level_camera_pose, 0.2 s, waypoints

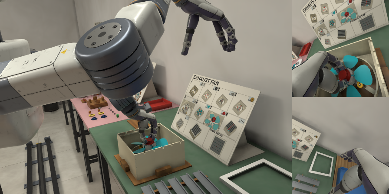R 154 86 677, 0 100 0, 98 0 17, 96, tips 15 -12 123, 21 106 124, 4 106 125, -13 107 122, -28 104 102. L -25 444 896, 0 100 0, -65 0 -76, 22, tips 15 -26 124, 24 -63 125, 6 -63 125, -10 -40 66, -22 -39 59. Base. Camera 1346, -2 29 96, 100 8 0
R538522419500600500598500517096t500500500i500500500m500500500r500500500l500500500 L494611474500600500435500424022t500500500i500500500m500500500r500500500l500500500 B500500500

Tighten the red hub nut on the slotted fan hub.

L494611474500600500424500436007t500491498i499504499m500504498r500500498l501500497
